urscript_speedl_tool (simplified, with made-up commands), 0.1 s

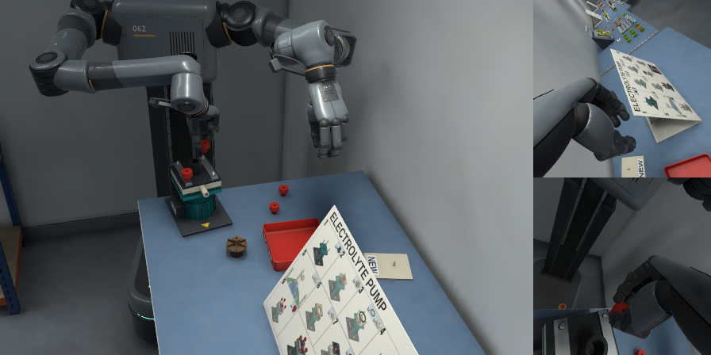R -152 861 1382, 1 100 1, 31 -1 95, 16, tips 17 28 123, 25 58 124, 6 64 125, -13 42 57. L 130 699 1105, 0 100 1, -34 -1 94, 24, tips 17 -26 124, 25 -67 124, 6 -67 124, -13 -41 66. Base. Camera 1066, 1 58 82, 100 -2 0

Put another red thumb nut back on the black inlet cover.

right: speedl(in_tool([0.000, 0.007, 0.005, 0.00, 0.00, 0.00]), a=5)
right: rq_move(251)
right: set_thumb([0.000, 0.000, 0.000])
right: set_index([0.000, 0.000, 0.000])
right: set_middle([0.000, 0.000, 0.000])
right: set_ring([0.000, 0.000, 0.000])
left: speedl(in_tool([0.000, 0.000, 0.000, 0.00, 0.00, 0.00]), a=5)
left: rq_move(190)
left: set_thumb([0.000, 0.000, 0.000])
left: set_index([0.000, 0.000, 0.000])
left: set_middle([0.000, 0.000, 0.000])
left: set_ring([0.000, 0.000, 0.000])
set_base([0.000, 0.000, 0.00])
